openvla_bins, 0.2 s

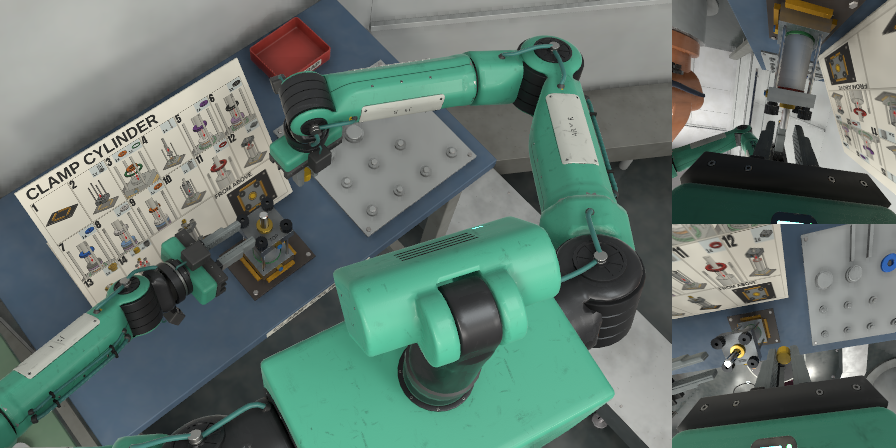R -51 -84 1408, -4 43 90, 78 -55 30, 19. L -156 21 1389, 71 -50 49, -67 -68 29, 27. Base. Camera 1436, 4 -42 -91

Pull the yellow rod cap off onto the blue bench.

133 130 154 128 128 128 26 117 136 124 127 128 128 155 128 128 128
